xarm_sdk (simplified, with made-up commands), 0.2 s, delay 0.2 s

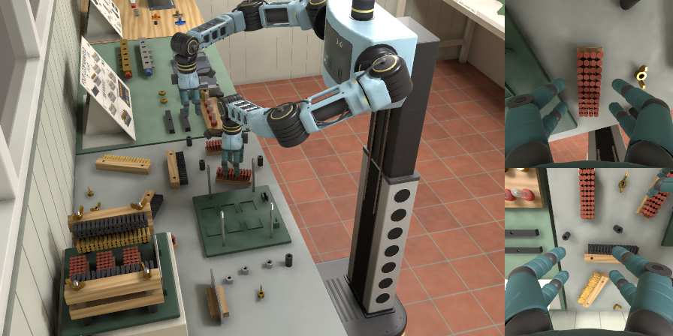R 514 -270 201, 0 0 -100, 0 100 0, 58, tips 19 -37 131, 19 37 131, -19 36 131, -19 -37 131. L 411 -89 66, 0 0 -100, -38 -93 0, 58, tips 19 37 131, 19 -37 131, -19 -37 131, -19 37 131. Base. Camera 698 1339 1115, -19 -78 -59, -97 25 -1
right.set_servo_cartesian([513.6, -269.7, 201.2, -180.0, -0.1, 180.0])
right.set_gripper_position(438)
right.move_thumb(18.6, -36.9, 130.9)
right.move_index(18.6, 36.8, 130.9)
right.move_middle(-18.6, 36.4, 130.9)
right.move_ring(-18.6, -36.7, 130.9)
left.set_servo_cartesian([410.7, -88.7, 65.7, -179.9, 0.1, -22.3])
left.set_gripper_position(440)
left.move_thumb(18.6, 36.9, 131.0)
left.move_index(18.6, -37.1, 131.4)
left.move_middle(-18.6, -37.1, 131.4)
left.move_ring(-18.6, 36.9, 131.4)
base.move(0.0, 0.0, 0.0)

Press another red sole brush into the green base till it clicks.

right.set_servo_cartesian([513.7, -269.7, 201.2, -179.9, -0.1, 179.9])
right.set_gripper_position(441)
right.move_thumb(18.6, -37.5, 131.3)
right.move_index(18.6, 37.2, 130.9)
right.move_middle(-18.6, 36.8, 130.9)
left.set_servo_cartesian([410.1, -89.6, 39.6, -180.2, -0.1, -22.6])
left.set_gripper_position(444)
left.move_thumb(18.6, 37.1, 131.0)
left.move_index(18.6, -37.6, 131.2)
left.move_middle(-18.6, -37.6, 131.2)
left.move_ring(-18.6, 37.5, 131.3)
